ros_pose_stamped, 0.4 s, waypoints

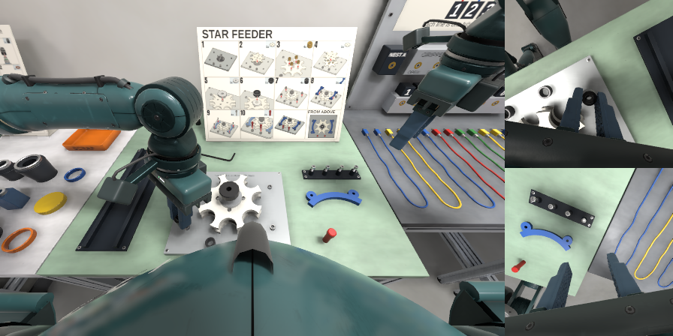R 373 -289 161, 1 1 -100, 58 -82 0, 49. L 260 135 58, -22 18 -96, 65 76 0, 18. Base. Head 0 49. Camera 108 0 372, 66 0 -75, 0 -100 0
right_pose: {position: {x: 0.3730, y: -0.2890, z: 0.1613}, orientation: {x: -0.953, y: -0.302, z: -0.007, w: 0.002}}
right_gripper: {position: 0.0491}
left_pose: {position: {x: 0.2602, y: 0.1353, z: 0.0584}, orientation: {x: -0.346, y: -0.927, z: -0.048, w: 0.135}}
left_gripper: {position: 0.0180}
base: {forward: 0.0000, left: 0.0000, turn_left: 0.000}
head: {pan: 0.001, tilt: 0.850}

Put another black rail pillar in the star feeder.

right_pose: {position: {x: 0.3730, y: -0.2889, z: 0.1613}, orientation: {x: -0.953, y: -0.302, z: -0.008, w: 0.002}}
left_pose: {position: {x: 0.2596, y: 0.1354, z: 0.0543}, orientation: {x: -0.343, y: -0.928, z: -0.048, w: 0.134}}
left_gripper: {position: 0.0100}
base: {forward: -0.0001, left: -0.0002, turn_left: 0.000}
head: {pan: -0.001, tilt: 0.848}
